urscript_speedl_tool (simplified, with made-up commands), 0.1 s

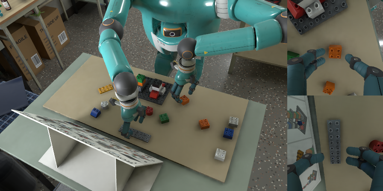R -93 729 491, 1 100 1, 44 -1 90, 42, tips 0 -30 129, 12 29 130, -12 29 131. L 107 731 640, 0 100 0, 84 0 54, 44, tips 0 31 146, 12 -30 147, -12 -30 147. Base. Camera 784, -6 75 66, 100 8 0

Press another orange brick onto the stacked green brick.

right: speedl(in_tool([0.000, 0.000, 0.000, 0.00, 0.00, 0.00]), a=5)
right: rq_move(169)
right: set_thumb([0.000, 0.000, 0.000])
right: set_index([0.000, 0.000, 0.000])
right: set_middle([0.000, 0.000, 0.000])
left: speedl(in_tool([0.000, 0.000, 0.000, 0.00, 0.00, 0.00]), a=5)
left: rq_move(166)
left: set_thumb([0.000, 0.000, 0.000])
left: set_index([0.000, 0.000, 0.000])
left: set_middle([0.000, 0.000, 0.000])
set_base([0.000, 0.000, 0.00])
